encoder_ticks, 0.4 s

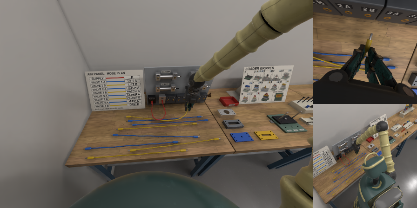R joints 144 10 14 116 -38 -29 38, 683 -163 84, 11 0 -99, 0 -100 0, 12. Torso joints 555. Head 6 43. Camera 133 8 609, 73 7 -68, 10 -100 0
3683,2163,2211,3369,1620,1721,2485,12,555,2112,2537

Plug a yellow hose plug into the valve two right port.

3661,2193,2243,3345,1579,1694,2405,0,556,2111,2536
